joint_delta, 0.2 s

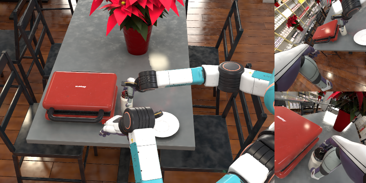R joints 93 -12 -85 44 42 -75 103, 728 158 81, 19 28 -94, 82 -57 0, 73, tips 15 4 122, 21 92 122, 4 91 122, -12 94 120, -28 92 103. L joints 14 80 28 120 81 -90 25, 447 414 243, 0 0 -100, -100 0 0, 93, tips 15 10 122, 21 -103 119, 4 -105 123, -13 -106 119, -28 -102 98. Torso joints 255. Camera -184 890 1173, 56 -49 -67, -66 -75 -1

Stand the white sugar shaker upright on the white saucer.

R494491498483495510499481t500510500i500490501m500489500r500490500l500495502
